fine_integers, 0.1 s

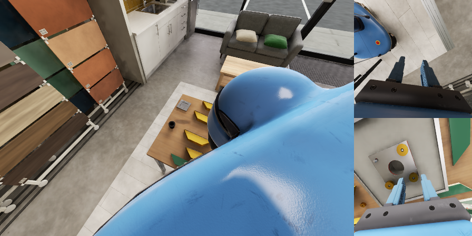R -8 -721 108, 0 0 -100, -97 -25 0, 40. L 90 532 31, 0 0 -100, 38 93 0, 40. Base. Camera 83 -46 854, 41 -36 -84, -66 -75 0
-765,-72089,10785,24774,-19236,23,3975,9020,53178,3101,-6044,-30820,-30,4012,0,0,0

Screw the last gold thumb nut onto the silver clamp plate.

99,-71339,11745,25826,-17815,19,4375,9030,53189,3085,-6044,-30819,-24,4012,7,8,1
